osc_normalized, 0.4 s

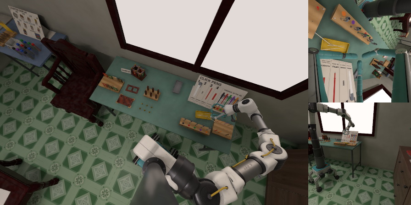R 544 -132 967, -35 46 -81, -27 78 56, 15, tips 0 -13 167, 12 7 167, -12 7 167. Base. Head 39 69. Camera 20 26 2038, 28 23 -93, 63 -78 -1

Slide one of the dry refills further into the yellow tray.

[0.082, -0.089, -0.011, -0.189, -0.098, 0.382, 0.83, 0.000, 0.000, 0.000, 0.000, 0.000, 0.000, 0.000, 0.000, 0.000, 0.000, 0.000, 0.000, 0.000, 0.000]
